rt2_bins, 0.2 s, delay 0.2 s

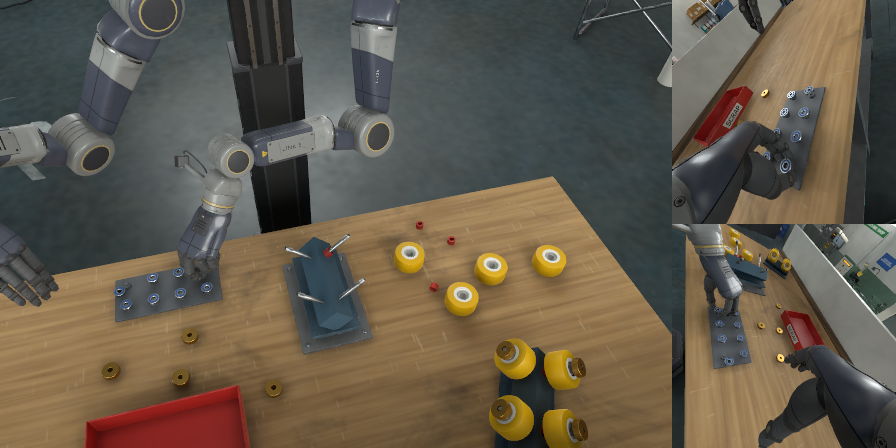R 389 -492 153, 0 1 -100, 71 70 0, 96, tips 15 -12 123, 21 106 124, 4 106 125, -13 107 122, -28 104 102. L 348 -218 24, 0 -1 -100, -70 71 0, 15, tips 15 -32 124, 23 -62 125, 6 -63 126, -10 -40 61, -21 -40 55. Base. Camera 1010 -122 870, -63 16 -76, 25 97 0

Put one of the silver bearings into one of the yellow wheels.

0 128 128 128 128 128 128 0 128 128 128 128 128 128 128 128 128 128 128 128 128 128 128 128 128 135 128 128 128 255 128 128 128 128 128 128 128 128 128 128 127 128 128 128 128 128 128 128
